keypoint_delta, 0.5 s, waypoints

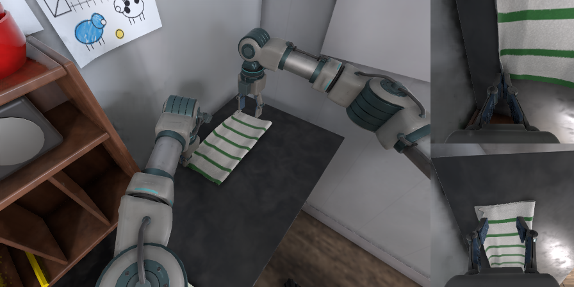R 82 475 556, -1 100 1, 76 1 -65, 56. L -131 505 376, -17 98 14, 74 22 -64, 2. Camera 1358, -6 76 65, 100 8 0

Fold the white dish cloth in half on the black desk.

R466505502499495499473502521 L500500500503501497496499503
